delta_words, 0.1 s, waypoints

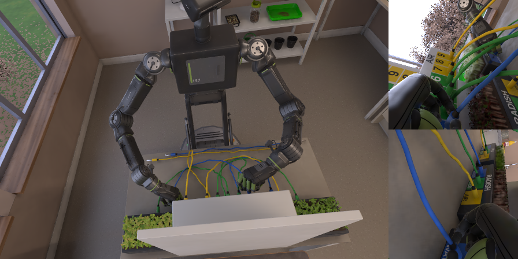R -191 1000 248, 5 82 -58, 100 -1 8, 2, tips 17 34 106, 19 57 109, 6 45 62, -10 43 56, -22 42 51. L 123 827 252, -24 78 -58, 94 33 6, 1, tips 20 -35 106, 19 -58 108, 6 -45 63, -10 -43 56, -22 -42 51. Base. Camera 1035, -8 83 55, 100 10 0

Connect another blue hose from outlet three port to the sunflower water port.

R near 10 tipaway 1 close 2t501518489i504482487m500499501r500500500l501500500 L right 4 up 1 near 12 tipaway 0 close 1t500484490i503517488m500500500r500500500l500500500 B501500500
